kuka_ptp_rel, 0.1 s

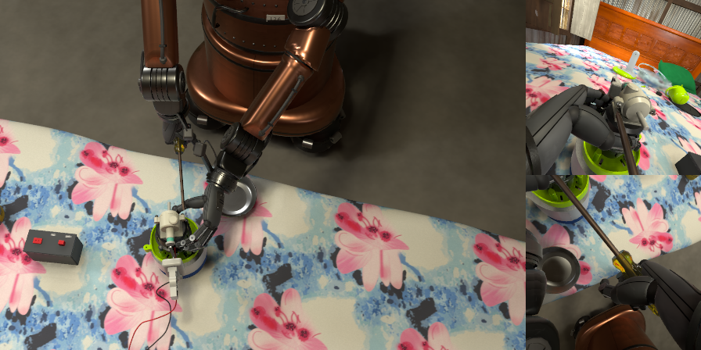R joints -14 74 -14 64 -2 48 80, 568 -24 132, -25 61 -75, 26 -70 -66, 0, tips 29 46 96, 17 34 55, 5 33 55, -7 29 51. L joints 10 103 35 33 -31 -20 45, 772 -5 138, 55 -76 -34, -81 -59 -1, 56, tips 12 -4 105, 17 -72 105, 3 -73 106, -11 -76 103. Torso joints 8. Camera 1172 264 1273, -44 -11 -89, -25 97 1

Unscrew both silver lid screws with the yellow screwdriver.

R: PTP_REL {A1 3.50, A2 0.41, A3 3.56, A4 -1.83, A5 2.40, A6 2.35, A7 -3.56}
L: PTP_REL {A1 0.08, A2 -0.06, A3 0.01, A4 0.13, A5 -0.03, A6 -0.05, A7 0.02}
L: GRIP(40.8)
